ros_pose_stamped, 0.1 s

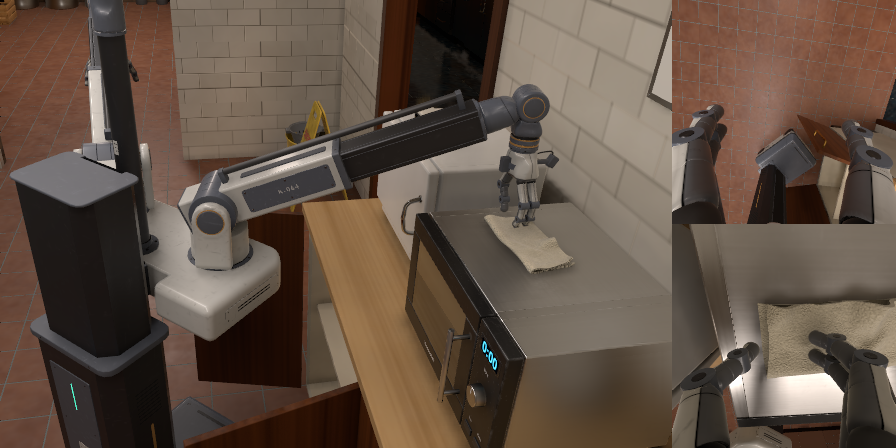R 382 -724 1223, -3 -5 -100, -66 -75 6, 54, tips 0 -36 146, 12 35 146, -12 35 147. L 439 634 1224, 13 15 -98, 76 -65 0, 126, tips 0 74 145, 12 -73 147, -12 -73 146. Camera -868 -1054 1896, 73 46 -50, 55 -83 4
right_pose: {position: {x: 0.3816, y: -0.7239, z: 1.2232}, orientation: {x: 0.934, y: -0.356, z: -0.006, w: 0.027}}
right_gripper: {position: 0.0542}
right_thumb: {thumb_x: 0.0000, thumb_y: -0.0363, thumb_z: 0.1455}
right_index: {index_x: 0.0115, index_y: 0.0346, index_z: 0.1461}
right_middle: {middle_x: -0.0115, middle_y: 0.0353, middle_z: 0.1467}
left_pose: {position: {x: 0.4391, y: 0.6340, z: 1.2243}, orientation: {x: -0.902, y: -0.419, z: -0.092, w: 0.042}}
left_gripper: {position: 0.1261}
left_thumb: {thumb_x: 0.0000, thumb_y: 0.0745, thumb_z: 0.1453}
left_index: {index_x: 0.0115, index_y: -0.0733, index_z: 0.1466}
left_middle: {middle_x: -0.0115, middle_y: -0.0732, middle_z: 0.1463}

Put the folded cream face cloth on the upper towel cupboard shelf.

right_pose: {position: {x: 0.3803, y: -0.7242, z: 1.2201}, orientation: {x: 0.934, y: -0.355, z: -0.006, w: 0.028}}
right_gripper: {position: 0.0547}
right_thumb: {thumb_x: 0.0000, thumb_y: -0.0358, thumb_z: 0.1450}
right_index: {index_x: 0.0115, index_y: 0.0349, index_z: 0.1462}
right_middle: {middle_x: -0.0115, middle_y: 0.0349, middle_z: 0.1461}
left_pose: {position: {x: 0.4393, y: 0.6340, z: 1.2242}, orientation: {x: -0.902, y: -0.419, z: -0.092, w: 0.042}}
